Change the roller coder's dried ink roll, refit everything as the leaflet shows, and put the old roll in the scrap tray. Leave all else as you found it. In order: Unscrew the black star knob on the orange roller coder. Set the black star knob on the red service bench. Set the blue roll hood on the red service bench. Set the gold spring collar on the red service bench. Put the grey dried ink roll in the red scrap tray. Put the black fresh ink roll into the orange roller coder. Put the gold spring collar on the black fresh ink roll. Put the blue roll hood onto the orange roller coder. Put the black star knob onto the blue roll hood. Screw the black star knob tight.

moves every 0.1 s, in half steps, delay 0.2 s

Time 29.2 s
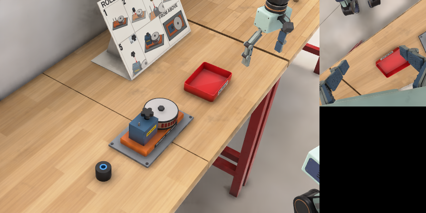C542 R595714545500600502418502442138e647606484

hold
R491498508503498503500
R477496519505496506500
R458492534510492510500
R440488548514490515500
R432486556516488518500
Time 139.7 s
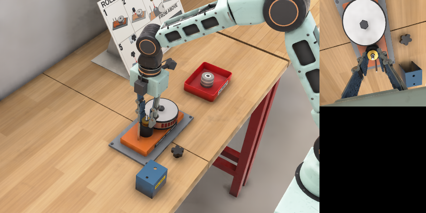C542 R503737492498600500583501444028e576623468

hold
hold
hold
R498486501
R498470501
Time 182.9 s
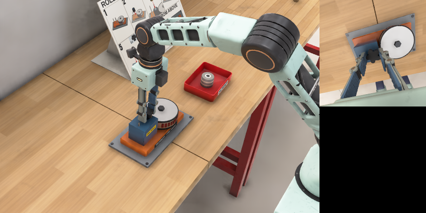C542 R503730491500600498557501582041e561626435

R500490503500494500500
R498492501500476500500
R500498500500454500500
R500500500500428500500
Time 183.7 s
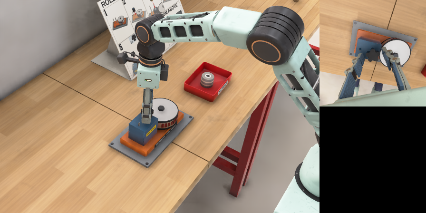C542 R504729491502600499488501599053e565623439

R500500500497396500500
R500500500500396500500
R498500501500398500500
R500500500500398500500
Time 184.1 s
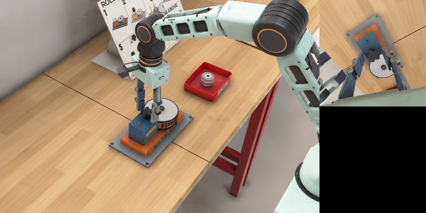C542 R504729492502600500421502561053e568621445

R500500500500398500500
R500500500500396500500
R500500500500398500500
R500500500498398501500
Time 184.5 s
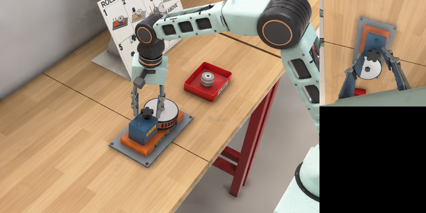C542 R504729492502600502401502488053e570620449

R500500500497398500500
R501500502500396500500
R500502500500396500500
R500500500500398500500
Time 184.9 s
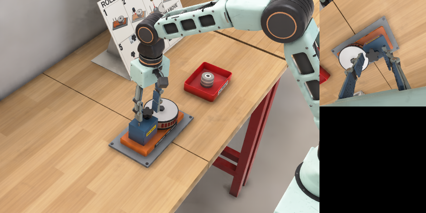C542 R504729492500600502439502421053e573620454

R500500500500400500500
R500500500500398500500
R500500500500396500500
R500500500500396500500
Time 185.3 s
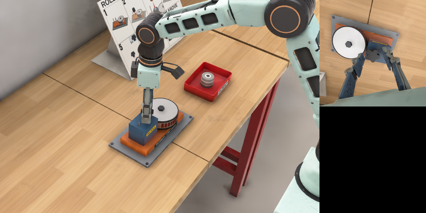C542 R503729492499600502512502401053e575620459

R500500500500396500500
R500500500499398498500
R500500500499398498500
R500500500500398500500
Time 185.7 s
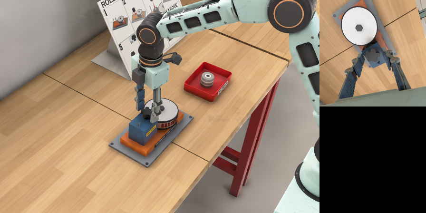C542 R503729492498600500579501439053e577621463

R500500500498398501500
R500500500498396501500
R501502502500398500500
R500500500500396500500e506504515
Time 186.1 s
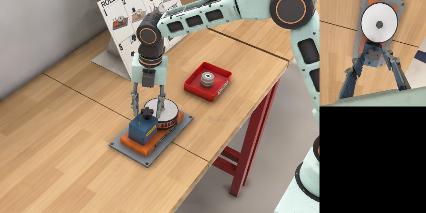C542 R503729492499600498598501522053e580621468

R499500498500400500500
R500500500500420500500
R500502500500444500492
R499504498498468501500
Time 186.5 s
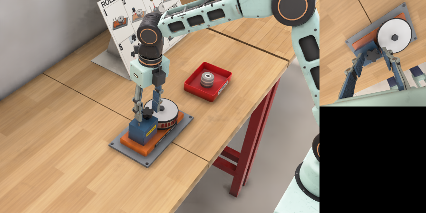C542 R503729492500600498567501574053e581622472

R499508498
hold
hold
R500500500500500500460
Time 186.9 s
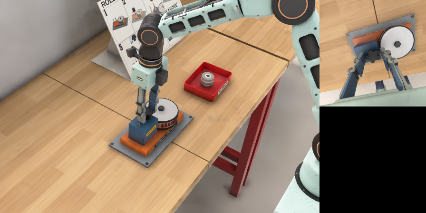C542 R503730491500600498556502583046e581623473

R500500500500500500460
R500500500500500500460
hold
hold
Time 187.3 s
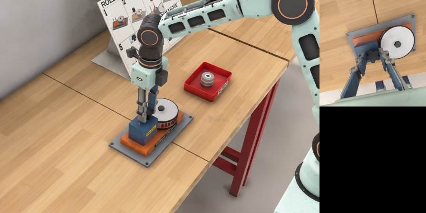C542 R503730491500600498556502583036e581623473

hold
R500500500502520499500
R500500500502540499500
R500500500502562499500
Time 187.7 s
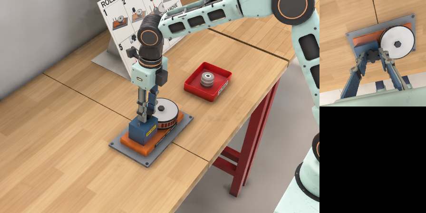C542 R503730491500600498564502577035e581623473

R500500500502578499500
R500500500502584499500
R500500500502584499500
R500502500502586499500
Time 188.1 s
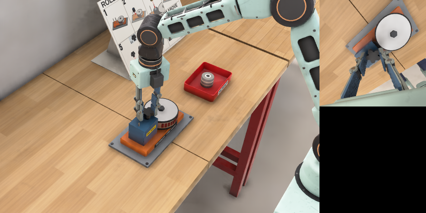C542 R503730492499600498593502536035e580622469

R500502500502588499500
R500502500500586497500
R500502500500586497500
R500502500499586498500
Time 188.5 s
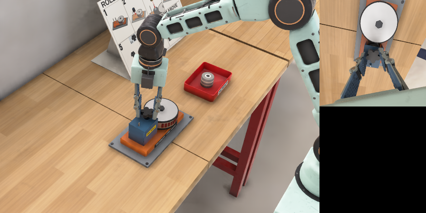C542 R503730492498600499596502472035e578621465

R501502502499586498500
R500502500499586498500
R500502500499586498500
R502502499499586498500
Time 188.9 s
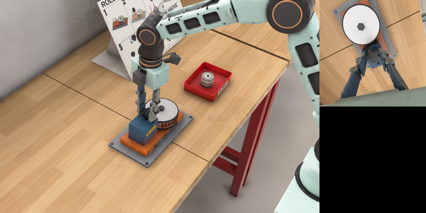C542 R503730492498600501558502419035e576620461

R503502500499586498500
R503502500499586498500
R503502500499586498500
R502502499499586498500
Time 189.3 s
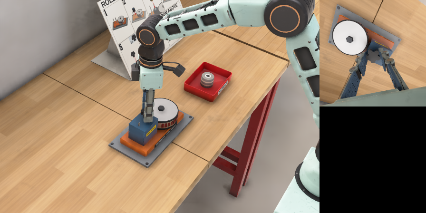C542 R504730493499600502488502401035e574620457

R502502499499586498500
R502502499499586498500
R502502499500586500500
R502502499500586500500
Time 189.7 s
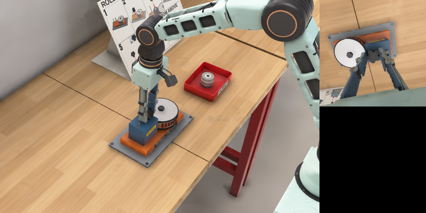C542 R504730493500600502436502423035e572620454

R502502499500586500500
R502502499500586500500
R502502499500586500500
R502502499500586500500
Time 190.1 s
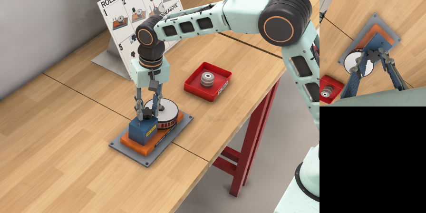C542 R504730492502600502401502486035e570621450

R502502499500586500500
R502502499500586500500
R502502499500586500500
R502502499500586500500
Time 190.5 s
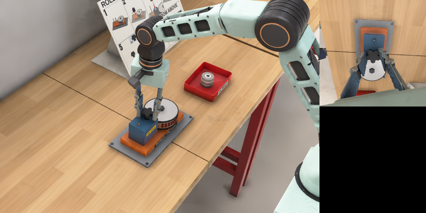C542 R504730492502600500413502550035e568621446

R502502499500586500500
R502502499500586500500
R500502500500584500500
R500502500500568500500
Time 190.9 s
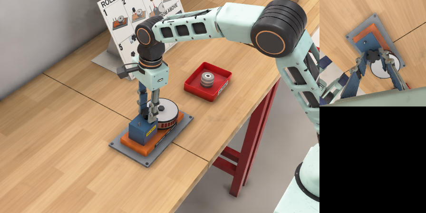C542 R504730491502600499461502592035e566623442

R500502500500550500500
R502502499500526500500
hold
hold
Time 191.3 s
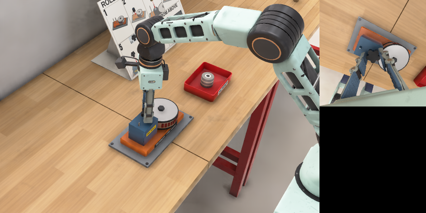C542 R504730491502600498491502600035e564624440

R502502499500514500500
R502502499502528499500e492506486
R502502499502530499500
R502502499502530499500
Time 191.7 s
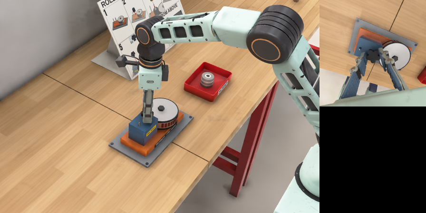C542 R504730491501600498502502600035e564624438

R502502499502518499500
hold
hold
R502502499502514499500
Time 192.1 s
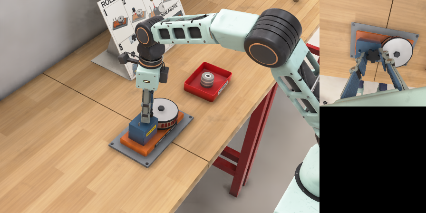C542 R504730491501600498516502599035e563625437

R500502500502528499500
R500502500502532499500
R500502500502530499500
R502502499502518499500
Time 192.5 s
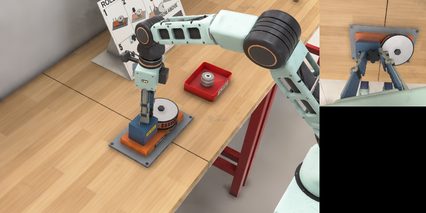C542 R503730491501600498535502594035e562625436

hold
hold
R502502499502514499500
R500502500502528499500
